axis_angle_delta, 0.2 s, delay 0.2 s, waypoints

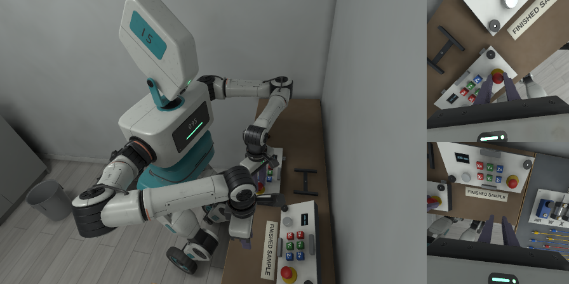R 468 -230 169, 0 0 -100, 32 -95 0, 23. L 379 29 64, 0 0 -100, -29 -96 0, 30. Base. Camera 664 -516 868, -48 57 -67, 84 53 -16

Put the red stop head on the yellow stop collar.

right position: 0.0 0.1 0.0; rotation: -0.84 0.48 0.26 0.1
left position: 0.0 0.0 0.0; rotation: 0.00 0.00 -1.00 10.5; gripper: 4.2
base: 0.0 0.0 0.0
